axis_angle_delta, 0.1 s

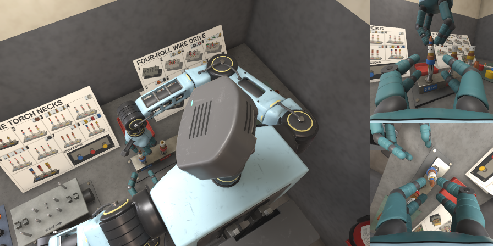R 366 109 177, 0 0 -100, 80 60 0, 18, tips 19 -17 131, 19 18 131, -19 17 131, -19 -17 131. L 290 151 120, 90 -38 22, -39 -92 0, 42, tips 19 29 131, 19 -30 132, -19 -29 131, -19 29 131. Base. Camera -88 165 1079, 45 -23 -86, -49 -87 -2

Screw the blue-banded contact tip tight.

right position: 0.7 0.5 0.0; rotation: 0.00 0.00 1.00 24.0; gripper: 1.8; thumb: 0.0 0.0 0.0; index: 0.0 0.0 0.0; middle: 0.0 0.0 0.0; ring: 0.0 0.0 0.0
left position: 0.0 0.0 0.0; gripper: 4.2; thumb: 0.0 0.0 0.0; index: 0.0 0.0 0.0; middle: 0.0 0.0 0.0; ring: 0.0 0.0 0.0
base: 0.0 0.0 0.0
